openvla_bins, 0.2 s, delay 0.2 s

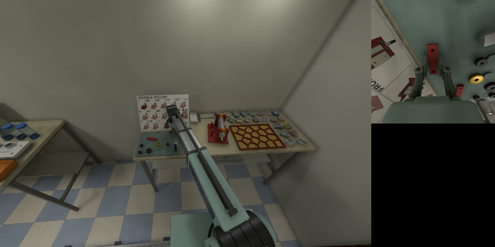R -97 70 1027, 0 72 69, -23 67 -70, 21. Base. Camera 791, 0 -72 -69

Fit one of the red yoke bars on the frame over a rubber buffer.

150 111 116 128 127 127 32 128 128 128
